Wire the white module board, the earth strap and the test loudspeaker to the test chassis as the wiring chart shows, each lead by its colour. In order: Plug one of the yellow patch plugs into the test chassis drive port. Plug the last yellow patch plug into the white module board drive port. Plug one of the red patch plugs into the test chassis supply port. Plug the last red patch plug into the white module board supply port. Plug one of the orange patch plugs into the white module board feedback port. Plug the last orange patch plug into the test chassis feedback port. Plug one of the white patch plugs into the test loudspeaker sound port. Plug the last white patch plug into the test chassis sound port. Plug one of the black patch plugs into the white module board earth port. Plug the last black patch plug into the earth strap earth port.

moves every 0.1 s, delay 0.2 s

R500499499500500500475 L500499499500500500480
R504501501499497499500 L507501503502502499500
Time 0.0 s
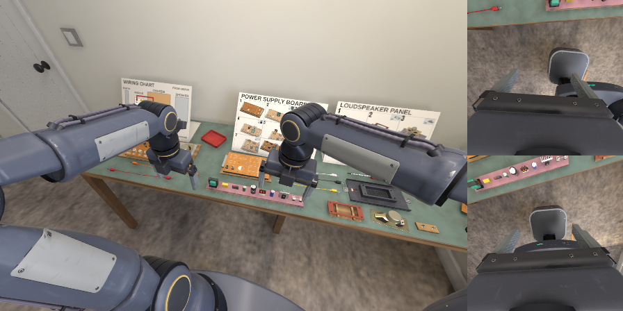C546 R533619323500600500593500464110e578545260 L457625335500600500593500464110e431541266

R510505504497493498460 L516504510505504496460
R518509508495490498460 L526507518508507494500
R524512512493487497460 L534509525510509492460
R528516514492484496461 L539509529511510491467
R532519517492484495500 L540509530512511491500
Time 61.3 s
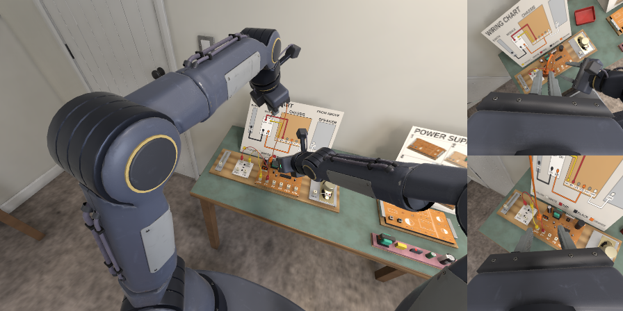C546 R544636367483571569597500524050e572546267 L530586373531586540552520417011e471538282

hold
hold
hold
hold
hold
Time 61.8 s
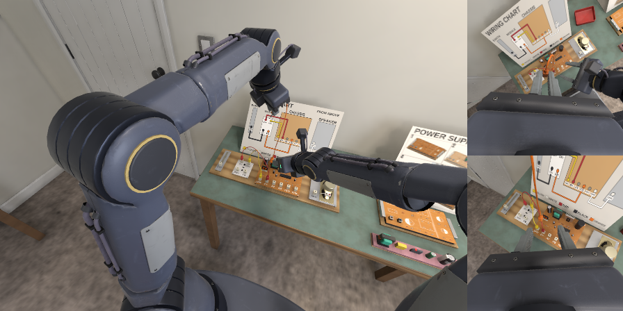C546 R544636367483571569597500524050e572546267 L530586373531586540552520417011e471538282

hold
hold
hold
hold
hold
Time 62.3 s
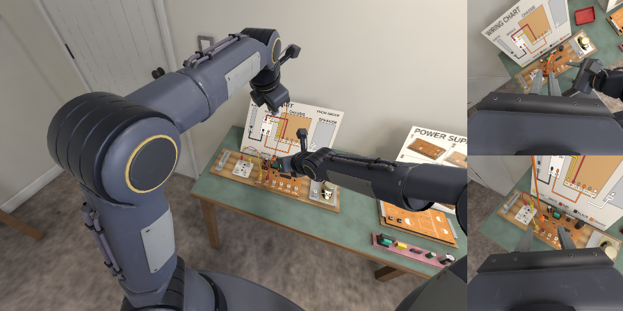C546 R544636367483571569597500524050e572546267 L530586373531586540552520417011e471538282

hold
hold
hold
hold
hold
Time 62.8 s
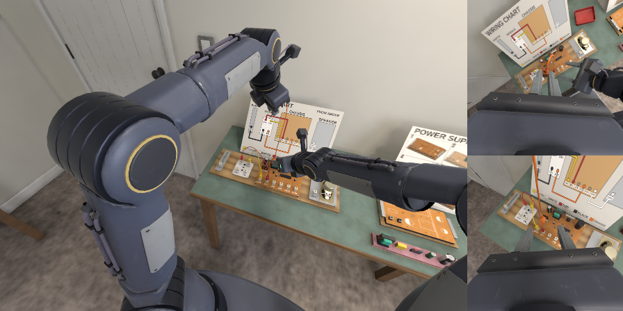C546 R544636367483571569597500524050e572546267 L530586373531586540552520417011e471538282

hold
hold
hold
hold
hold
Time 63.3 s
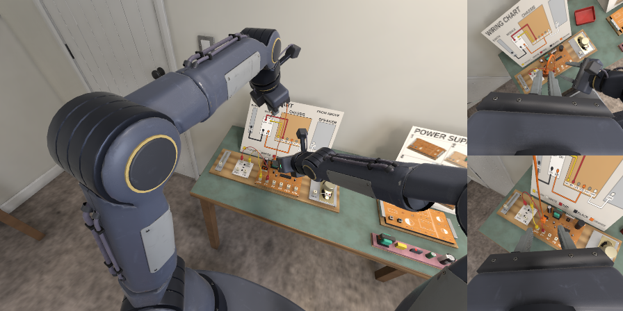C546 R544636367483571569597500524050e572546267 L530586373531586540552520417011e471538282

hold
R499504504500500501500
R497510509499500502495
R495514513499500503500
R494516514499500503489
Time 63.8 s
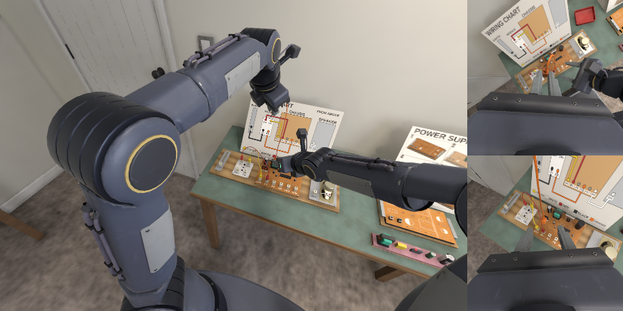C546 R543637368482571568597501524050e573548270 L530586373531586540552520417011e471538282

R495515514500500502500
R495513512500500501493
R496510509
R497506506
R498503503
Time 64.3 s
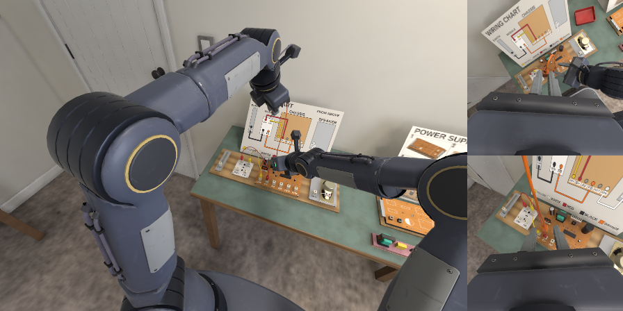C546 R541645375479571567597505524034e572553278 L530586373531586540552520417011e471538282

hold
R500499499
R500499498500500500466
hold
hold
hold
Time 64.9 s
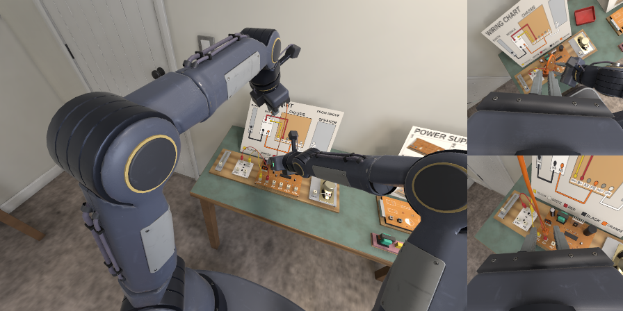C546 R540646377479571567597505524034e571554280 L530586373531586540552520417011e471538282

hold
hold
L499501499
R503501498 L497509500500499498500
R506503496501501499500 L495518500500499496500
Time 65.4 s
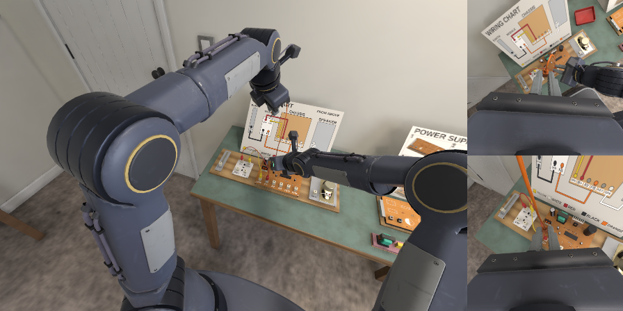C546 R540646377479571567597505524011e571554280 L530586373531586540552520417011e471538282

R509506494501503499500 L493529501500498494500
R509507492500503499500 L490538502500497493500
R511509492500503498500 L489543503501497492500
R514512492500504498500 L487546505501497492500
R512514491500505498500 L486546505500497491500
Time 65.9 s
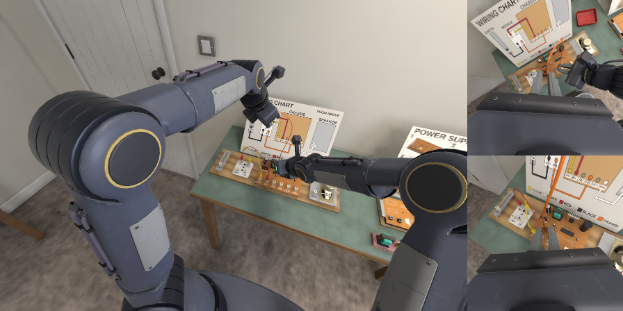C546 R544649375483571569598504521011e569553280 L526601375538583542557515419011e467538283

R512515491500506498500 L487547504500497491500
R511516493501507499500e468504507 L488548503500497491500
R510517495500507499500e468507510 L488548503501497492500
R506516498500506499500e472509511 L489543504501496493500
R502514500500505499500 L491535503500494494500e485513528
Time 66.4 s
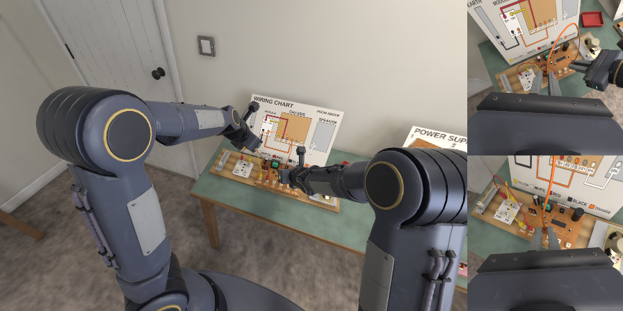C546 R551658371492571570599501510011e557553282 L520627378548575544563505423011e461540292

R501513500500505500500 L493534502500492496500
R501512501501505500500 L495536501501489498500
R501511502501505500500 L497536502500487498500
R500510502500504500500 L499536502500485499500
R501508501500503500500 L501531503501485499500
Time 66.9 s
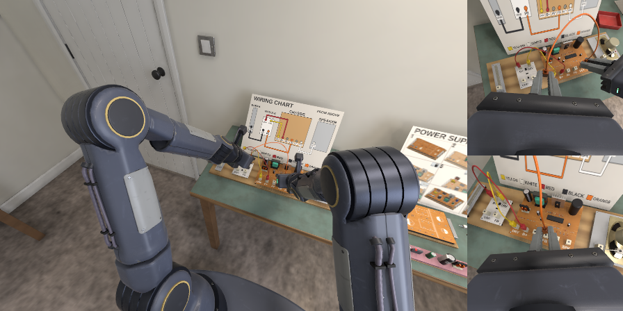C546 R552666371500571571600500500011e542560287 L516650380545571554576500436011e448551313

R501507500500503500500 L502523502501488500500
R500505499 L500514501500492500500
R500503499500501500500 L500507500500495500500
hold
hold
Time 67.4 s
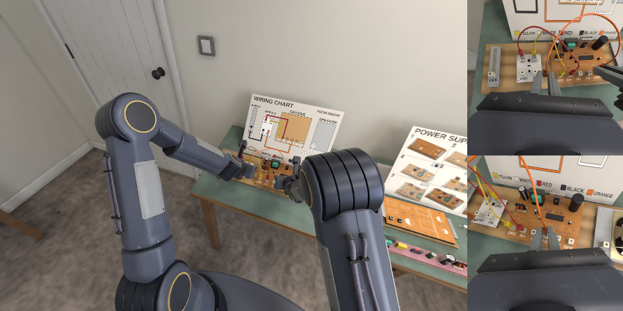C546 R552670372503571570600500496011e538562289 L516662381535571561587500451011e449560323

hold
R500499497
R500500497
R500500497
R499501498
R499502498
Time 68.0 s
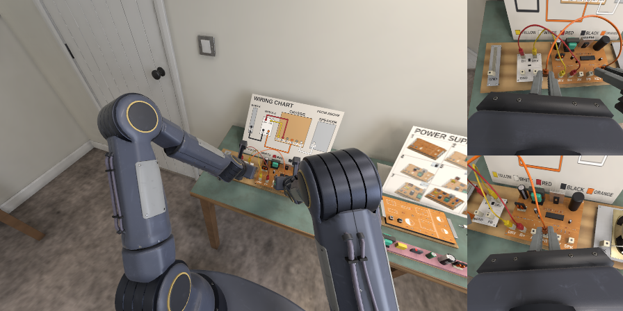C546 R552670372503571570600500495011e537563289 L516662381534571562588500452011e449560324

R500504499
R501505499
R501506499
hold
hold
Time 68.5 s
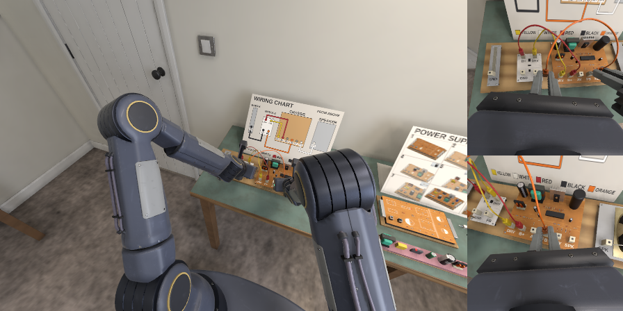C546 R552672371503571570600500495011e536564290 L516662381534571562588500452011e449560324

R500501498
hold
hold
R500505499
R500508499
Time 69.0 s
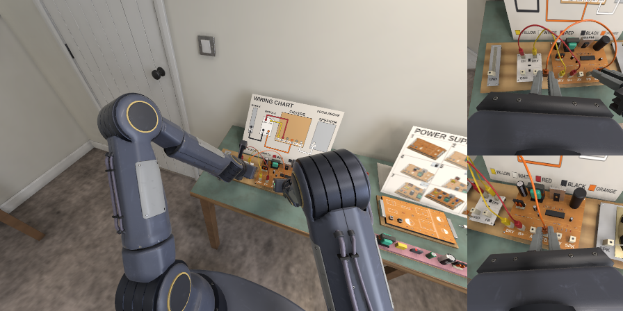C546 R552673371503571571600500495011e536565291 L516662381534571562588500452011e449560324

R500508500
R500509501
hold
hold
R500501500
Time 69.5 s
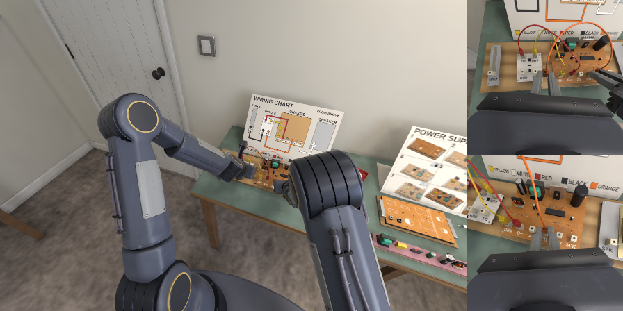C546 R552675372503570571600500495011e535567293 L516662381534571562588500452011e449561325

R500498498
R500497498
hold
hold
hold
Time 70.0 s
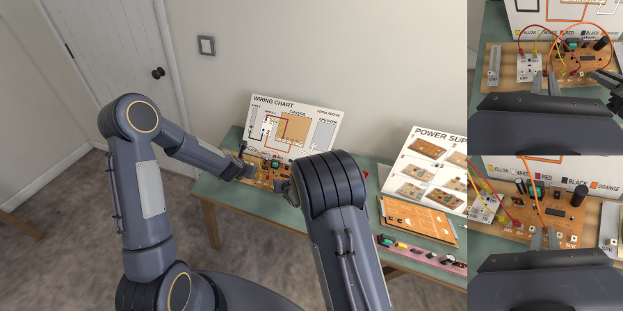C546 R552675371503571570600500495011e535566291 L516662381534571562588500452011e449560324

R499497498500500500515
R500497498500500500509
hold
R500498498
hold
hold
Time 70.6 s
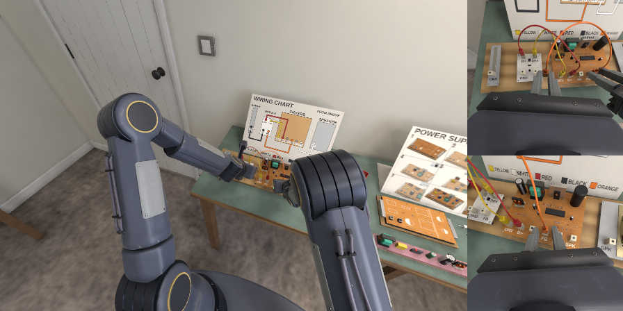C546 R552674371503571570600500495025e536566291 L516662381534571562588500452011e449560324

R500498498
R500492492
R499484486501501500500 L500498499500501500500
R497476488501504500500 L500491501500506500500
R496472495500507500500 L498483505501510500500
R495474507500510500500 L495481512501511500500
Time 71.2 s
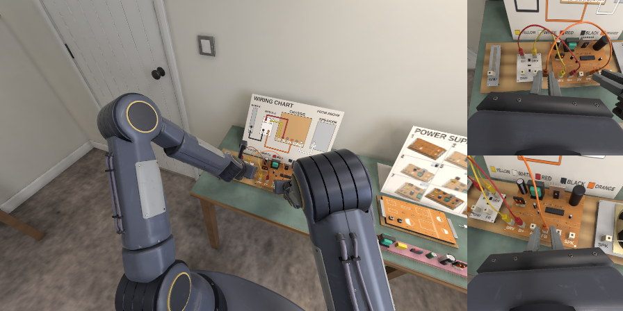C546 R552671368504571570600500495020e535563288 L516662381534571562587500451011e449560324

R494480516500512500500 L493485517500510500500
R493486515500511500500 L494502515500507500500
R495490509500507500500 L497520510
R498494504 L499529506
R500498501500501499500 L501527503e488529524
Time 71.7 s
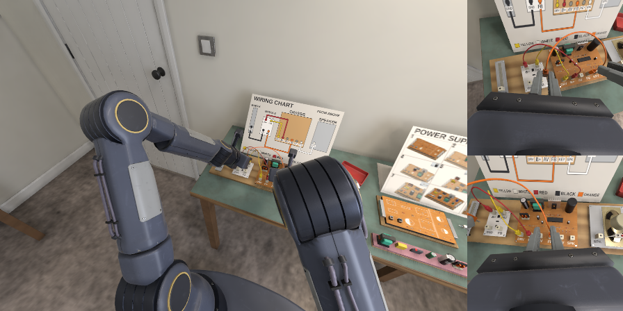C546 R549660372516571569597500477020e525560281 L513656388544571555578500437011e446558320

L502521501e491524518
L501514501e495517512
L501507500
hold
hold
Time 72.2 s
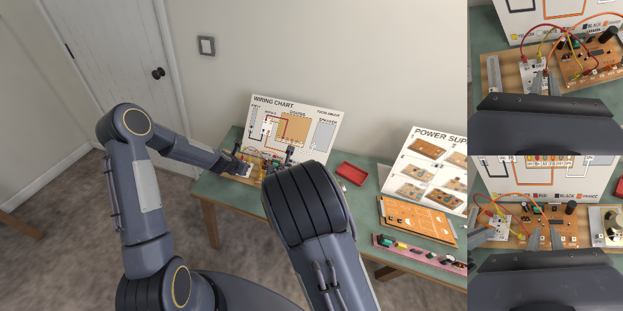C546 R548659374518571568597499474020e522561280 L513670390545570555577500437011e440571331

hold
hold
L501499499
R501499498
hold
R501499499 L501499499
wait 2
L499500498
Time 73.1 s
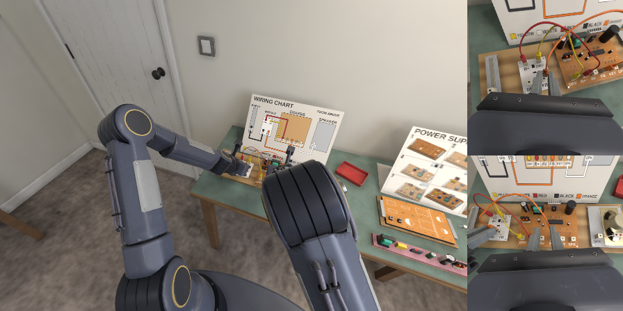C546 R548659373518571568597499474020e523561280 L513670390545570555577500437011e441571331

hold
L499501498
L499502498
L499504499
L500505499
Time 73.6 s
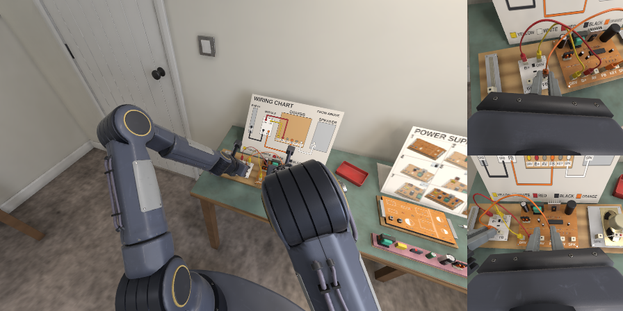C546 R548659373518571568597499474020e523561280 L513671390545571555577500437011e440572331

L500505499
L499505499
L499504500
hold
hold
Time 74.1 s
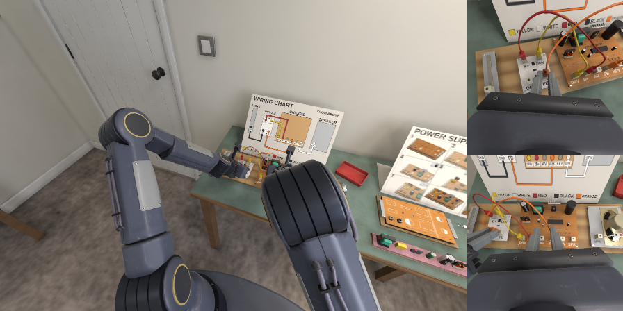C546 R548659374518571568597499474020e522561280 L513673390545570555577500436011e438575333

hold
L499505500
L499509500
L499510501
L500509501
L500507501
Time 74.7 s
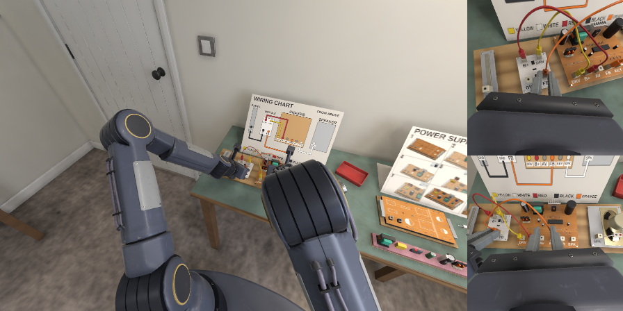C546 R548659374518571568597499474020e523561281 L513675390546570555577500436011e438577334

L499506501
L499503500
L498499500
hold
L499498499
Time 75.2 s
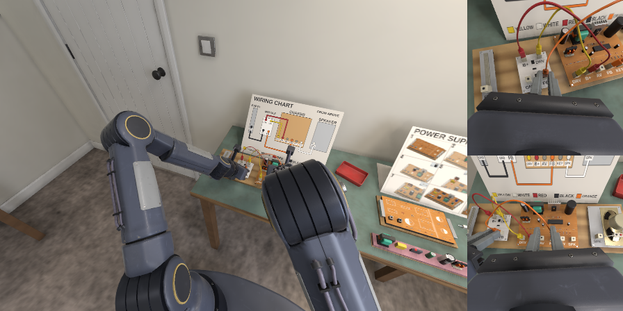C546 R548659374518571568597499474020e523561281 L513675390546570555577500436011e437578335

hold
hold
L499498499500499501514
L498498499500499501509
hold
